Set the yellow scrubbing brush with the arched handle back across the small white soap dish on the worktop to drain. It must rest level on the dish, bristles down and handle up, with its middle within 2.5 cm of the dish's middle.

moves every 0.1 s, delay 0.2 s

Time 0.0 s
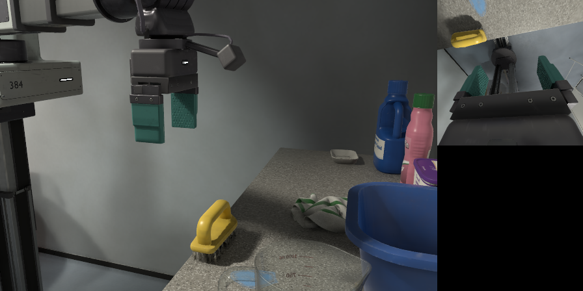C514 R480526383501600500464500407094e462477400

hold
R500500500500505500500
R500500500500512500500
R500500500500523500500
R500500500500533500500
R500500500500539500500
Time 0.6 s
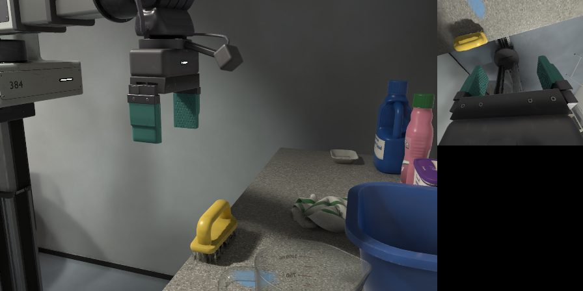C514 R480526383501600500450500413094e462477400

R500500500500541500500
R500500500500541500500
R500500500500541500500
R503500508500536500500
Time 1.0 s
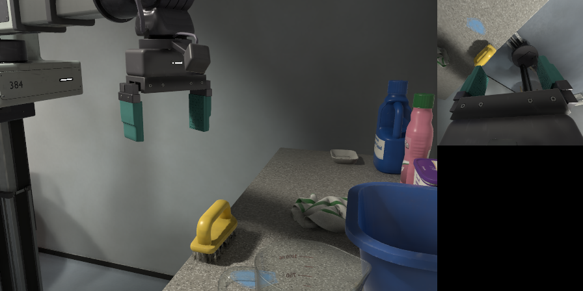C514 R480526383501600500412500452094e462477400

R508500520500528500500
R513500536500522500500
R517500548500519500500
R520500555500519500500
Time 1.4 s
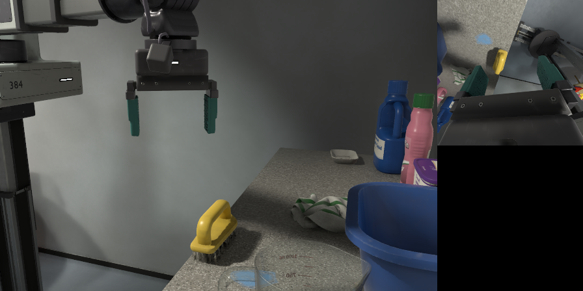C514 R482526387500600499401500488094e463477403

R521500558500519499500
R521500558500519499500
R520500556501519500500
R518500547501516500500
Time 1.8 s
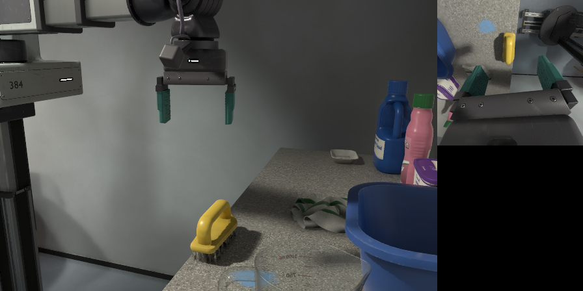C514 R490526409500600499401501515094e469477420

R513500535501512500500
R508500521500507500500
hold
hold
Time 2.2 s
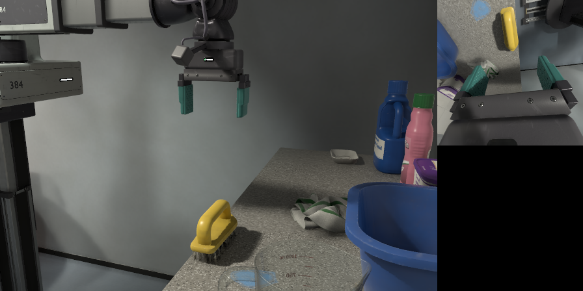C514 R497526425500600499406500535094e474477435

R500500500501500499500
hold
hold
hold
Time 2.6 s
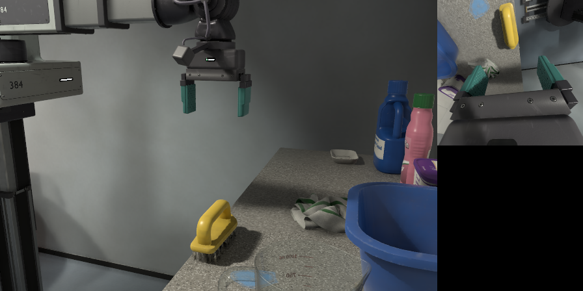C514 R497526427500600499407501536094e475477437

R500504500e501504500
R500509500e501509500
R500517500e501517500
R500523500e501521500
R500528500e501525500
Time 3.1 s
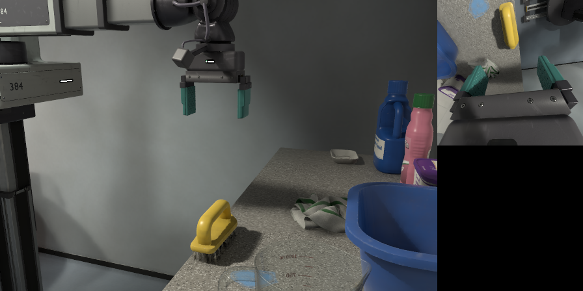C514 R497527427501600499407501536094e474479437

R500531500e501525500
R500531500e501524500
R500532500e501524500
R500531500e501524500
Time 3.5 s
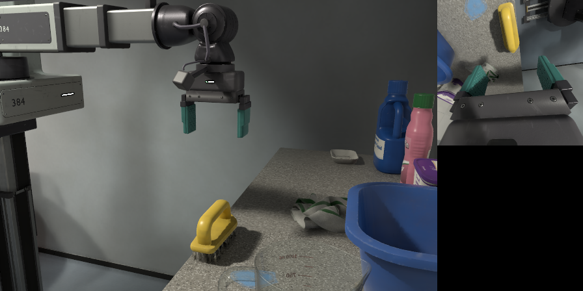C514 R497536427501600499407501536094e474488437

R500531500e501524500
R500531500e501524500
R500532500e501525500
R500531500e501524500
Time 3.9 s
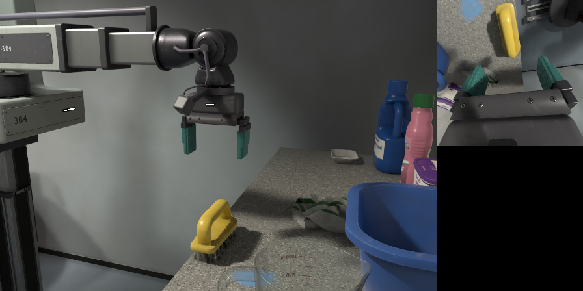C514 R497548427501600499407501536094e474500437

R500531500e501524500
R500530500e501524500
R500531500e501524500
R500529500e501524500
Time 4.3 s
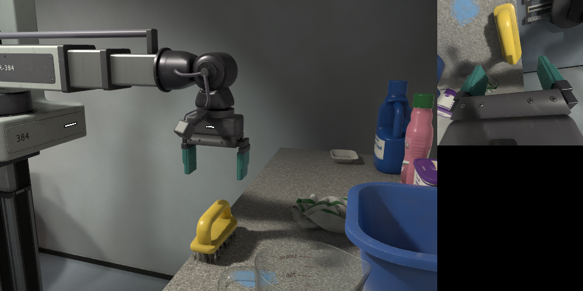C514 R497556427501600499407501536094e474508437

R500524500e501524500
R500516500e501516500
R500507500
hold
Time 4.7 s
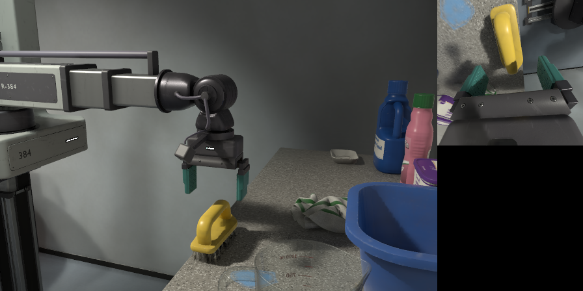C514 R497566427501600499407501536094e474518437

hold
hold
hold
R500504500e501504500
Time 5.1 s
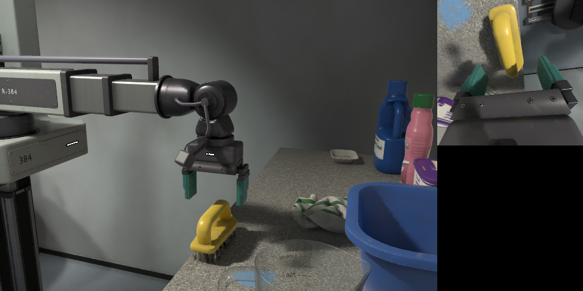C514 R497568427501600499407501536094e474519437

R500511500e501511500
R500519500e501519500
R500525500e501523500
R500526500e501525500
R500523500e501523500
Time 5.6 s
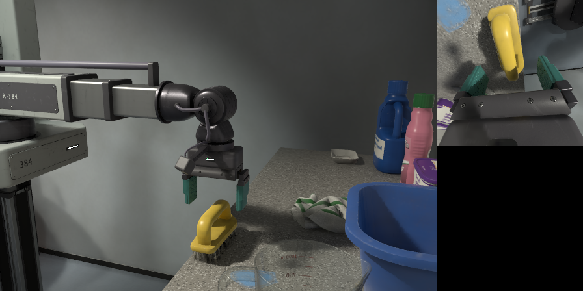C514 R497571427501600499407501536094e474523437

R500514500e501514500
R500505500
hold
hold
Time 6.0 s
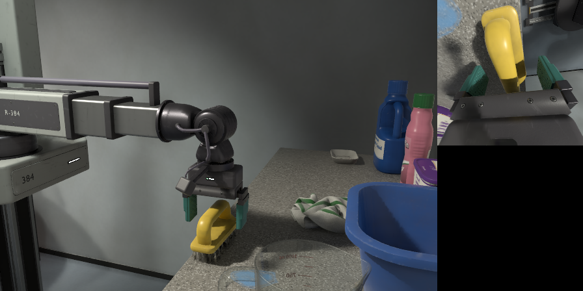C514 R497580427501600499407501536094e474532437

R500500499500500500462
R500500498
R500500498500500500460
R500500498
R500500499500500500460
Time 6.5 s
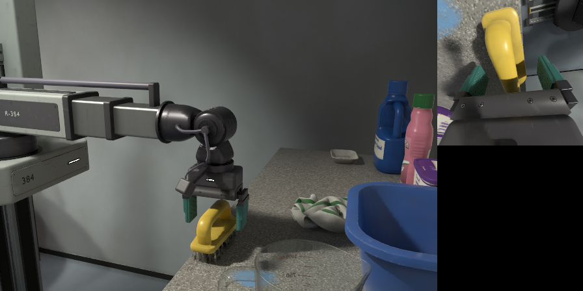C514 R497580426501600499407501536087e474532437

R500500500500500500460
R500500500500500500460
R500500500500500500460
R500500500500500500460
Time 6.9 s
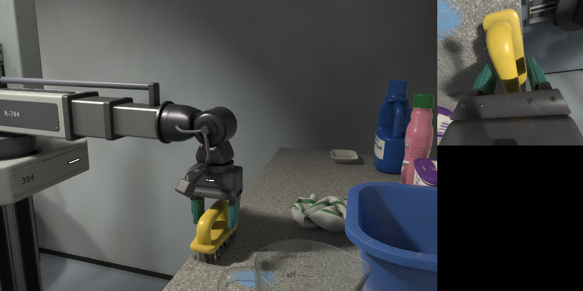C514 R497580426501600499407501536056e474532437

R500500500500500500460
R500500500500500500467
hold
hold
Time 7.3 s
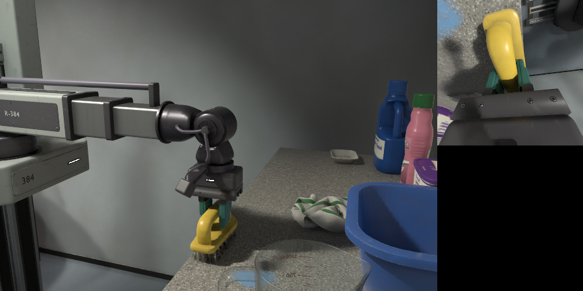C514 R497580426501600499407501536026e474532437

hold
R500499500
R500494500e500494501
R500486500e500486501
R500477500e500479501
R500471500e500476500
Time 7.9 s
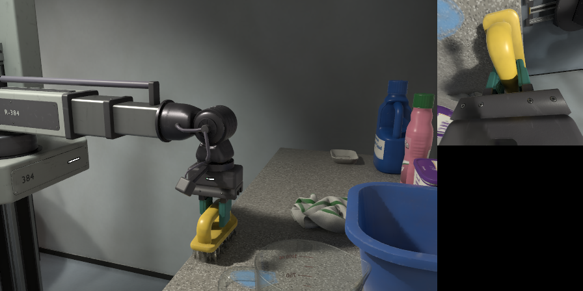C514 R497579426501600499407501536025e474531437

R500469500e500475500
R500470500e500475500
R500475500e500476501
R500484500e500484501
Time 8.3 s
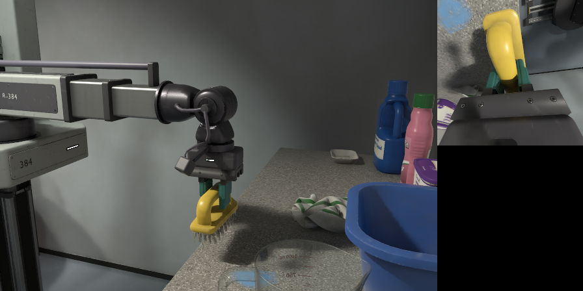C514 R497569426501600499407501536025e474522437

hold
hold
hold
B502500504
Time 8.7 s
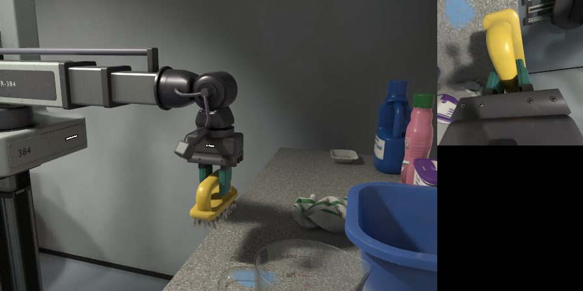C514 R497564426501600499407501536025e475515437

B508500514
R500500500 B516500526
B524500538
B531499550
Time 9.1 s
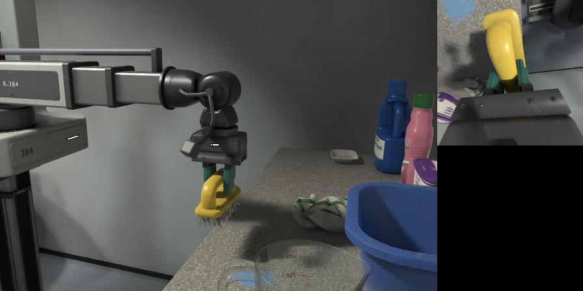C514 R501564429501600499406501533025e477515438

B536497559
B540495566
B542493572
B543491577
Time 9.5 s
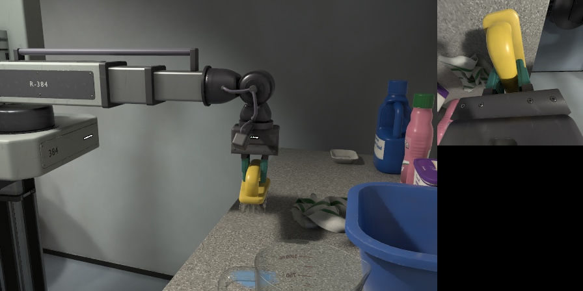C514 R521564447501600499402501518025e494515451

B543488578
B541486576
B538485574
B533485569
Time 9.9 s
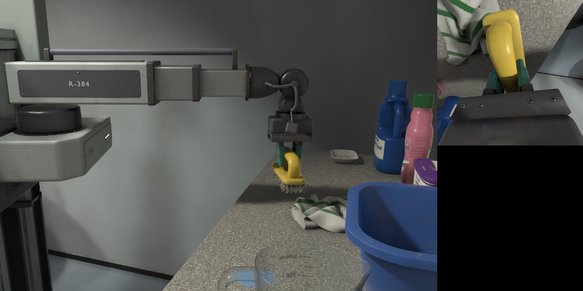C514 R544564475501600499400501495025e516515473

B528485563
B522486553
B517488543
B512491531
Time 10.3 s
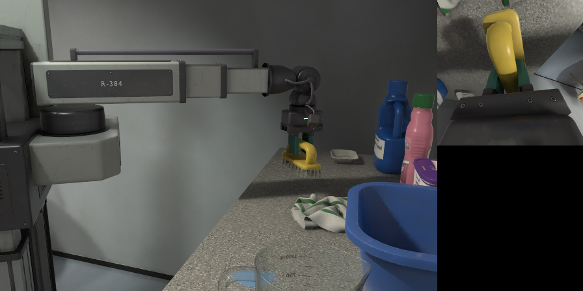C514 R555564501501600500403501476025e530515494

B507494520
hold
hold
hold
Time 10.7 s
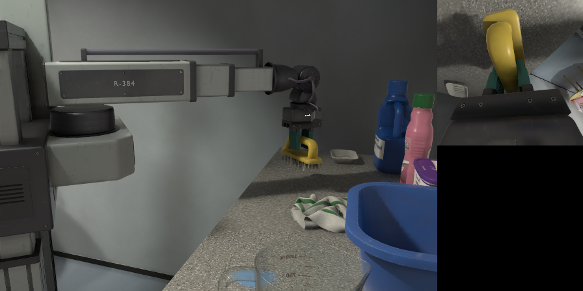C514 R558564511501600500405501467025e533515504

hold
hold
R504500506500498500500
R511500515500494500500
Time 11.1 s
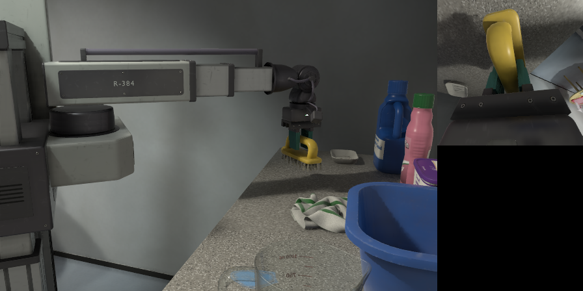C514 R557564511501600500405501468025e533515504

R521500526500489500500
R528500535500485500500
R532500541500483500500
R534500543500481500500
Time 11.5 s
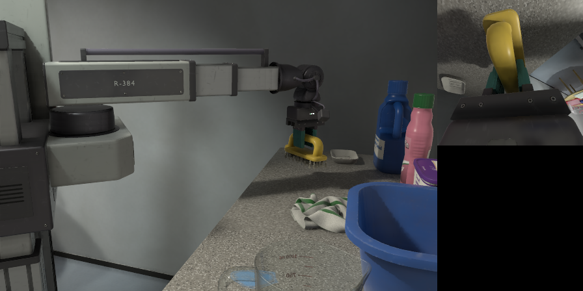C514 R563564517501600500409500458025e538515509

R534500544501481500500
R533500543501482499500
R533499543501482499500
R534500542500482500500
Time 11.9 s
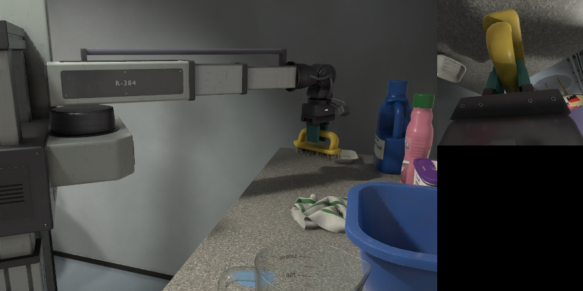C514 R578564536501600500425501434025e555515527

R534500543500482500500
R534500543500482500500
R533499543500482499500
R533500543501482499500
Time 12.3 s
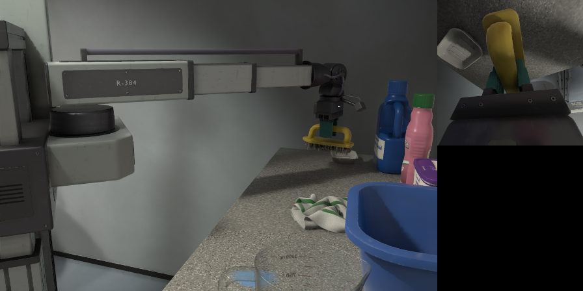C514 R590564551501600500441500420025e566515539

R533500542501482500500
R532500542500482500500
R527500534500485500500
R520499525500489499500
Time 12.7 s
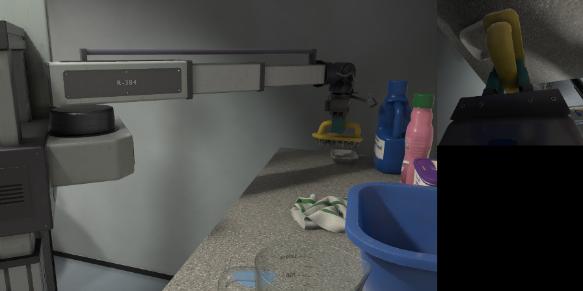C514 R604564568500600501462501407025e580515554

R511499515501494499500
hold
R501500501500499500500
hold
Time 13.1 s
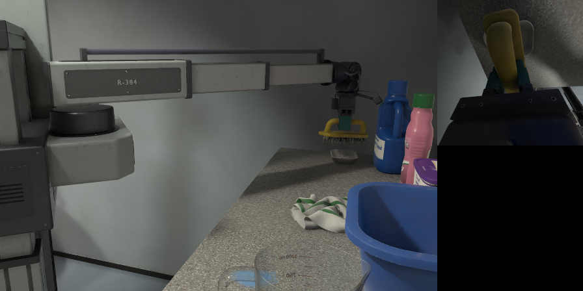C514 R611564577501600501475501403025e588515564

hold
R500501500
R500506500e500507500
R500514500e500515500
R500522500e500521500
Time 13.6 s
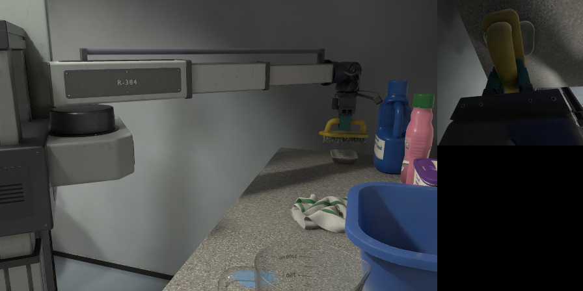C514 R611564577501600501476501403025e589515565

R500525500e500524500
R500522500e500522500
R500513500e500514500
hold
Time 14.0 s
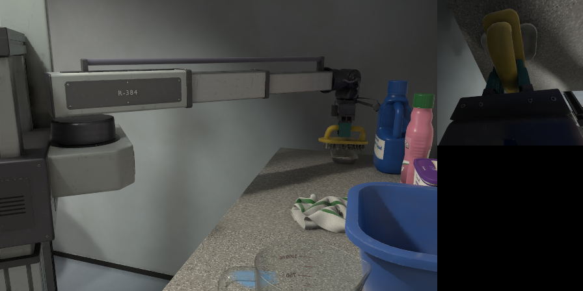C514 R611571577501600501476501403025e589522565

hold
hold
hold
hold
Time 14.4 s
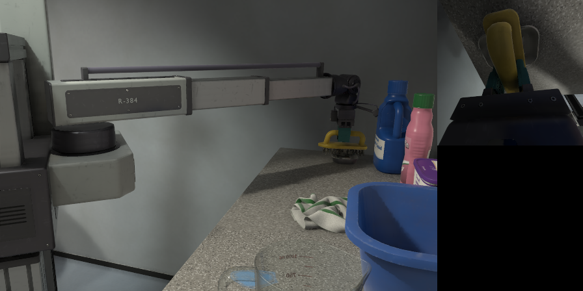C514 R611574577501600501476501403025e589526565

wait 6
R500500500500500500540
R500500500500500500540
R500500500500500500540
R500500500500500500540
R500500500500500500537
hold
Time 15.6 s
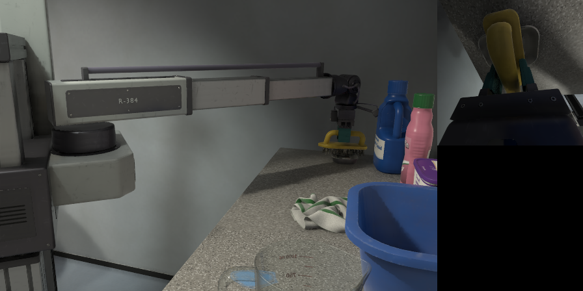C514 R611574577501600501476501403043e589526565

hold
hold
hold
hold
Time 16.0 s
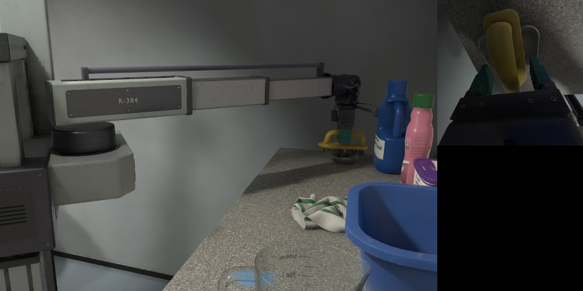C514 R611574577501600501476501403071e589526565

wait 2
R500499500
R500495500e500495500
R500488500e500488500
R500479500e500481500
R500472500e500476500
